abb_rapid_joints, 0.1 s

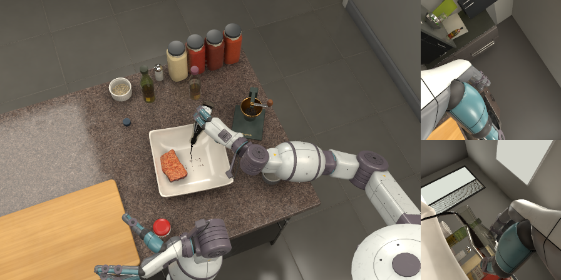R joints 87 14 -67 99 -17 -54 47, 859 206 163, 84 8 -54, 43 50 75, 41, tips 21 25 153, 29 88 154, 5 85 154. L joints 62 35 14 143 -51 -108 97, 447 603 467, 69 73 4, 73 -69 0, 119, tips 21 13 152, 30 -130 154, 6 -130 154. Torso joints 430. Camera 123 493 1618, 40 -17 -90, -36 -93 2
T_ROB_R: MoveAbsJ [87.2,13.6,-67.0,98.9,-17.3,-54.5,46.5], vmax, fine, tool0;
T_ROB_R: g_MoveTo 40.6;
T_ROB_R: Set_thumb [21.3,25.3,153.4];
T_ROB_R: Set_index [29.4,87.7,154.3];
T_ROB_R: Set_middle [5.2,84.9,154.3];
T_ROB_L: MoveAbsJ [62.5,35.4,14.3,143.0,-50.5,-107.7,97.2], vmax, fine, tool0;
T_ROB_L: g_MoveTo 119.0;
T_ROB_L: Set_thumb [21.3,13.5,151.9];
T_ROB_L: Set_index [29.9,-129.5,153.6];
T_ROB_L: Set_middle [5.8,-130.1,154.5];
Set_torso [430.4];

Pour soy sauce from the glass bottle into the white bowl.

T_ROB_R: MoveAbsJ [87.2,13.6,-66.9,99.0,-17.3,-54.5,46.5], vmax, fine, tool0;
T_ROB_R: g_MoveTo 25.8;
T_ROB_R: Set_thumb [23.4,61.3,142.4];
T_ROB_R: Set_index [29.1,65.6,148.4];
T_ROB_R: Set_middle [5.8,73.4,150.5];
